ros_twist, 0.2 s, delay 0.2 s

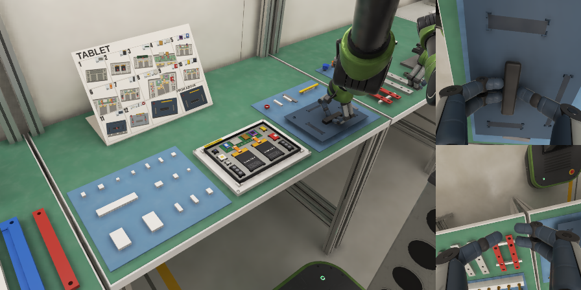R 242 -520 121, 0 0 -100, 14 99 0, 18, tips 0 -18 130, 12 17 131, -12 17 131. L 371 -253 18, 0 0 -100, 100 0 0, 19, tips 0 21 129, 12 -15 131, -12 -15 130. Base. Camera -182 676 722, 61 -47 -64, -60 -80 2

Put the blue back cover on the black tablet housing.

right_twist: {linear: {x: 0.000, y: 0.000, z: 0.000}, angular: {x: 0.00, y: 0.00, z: 0.00}}
right_gripper: {position: 0.017}
right_thumb: {thumb_x: 0.000, thumb_y: 0.000, thumb_z: 0.000}
right_index: {index_x: 0.000, index_y: 0.000, index_z: 0.000}
right_middle: {middle_x: 0.000, middle_y: 0.000, middle_z: 0.000}
left_twist: {linear: {x: -0.001, y: 0.014, z: 0.039}, angular: {x: 0.00, y: 0.00, z: 0.00}}
left_gripper: {position: 0.002}
left_thumb: {thumb_x: 0.000, thumb_y: -0.008, thumb_z: 0.000}
left_index: {index_x: 0.000, index_y: 0.009, index_z: -0.005}
left_middle: {middle_x: 0.000, middle_y: 0.000, middle_z: 0.000}
cmd_vel: {linear: {x: 0.000, y: 0.000}, angular: {z: 0.00}}
